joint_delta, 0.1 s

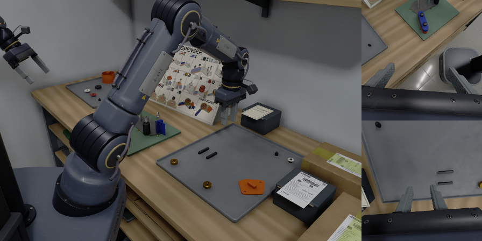R joints 34 23 -10 82 -11 61 98, 386 -549 123, 0 1 -100, -68 73 0, 35. L joints 17 34 22 73 3 76 -91, 538 172 225, -2 -57 -82, -100 4 0, 110. Torso joints 480. Base. Camera -522 -411 607, 88 3 -47, 3 -100 0

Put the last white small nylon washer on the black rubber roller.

R565523505433520528430500 B500500500
